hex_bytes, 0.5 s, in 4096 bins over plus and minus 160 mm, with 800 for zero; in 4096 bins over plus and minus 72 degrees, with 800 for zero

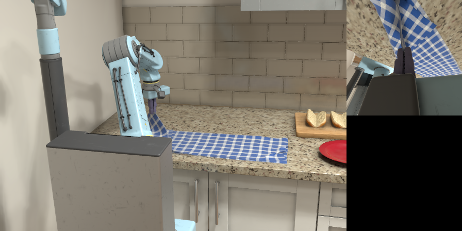R -98 521 1631, 1 100 0, 77 -1 63, 2. Base. Camera 1541, -1 32 95, 100 3 0

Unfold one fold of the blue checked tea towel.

85828A7C87FC801888FFB800800800
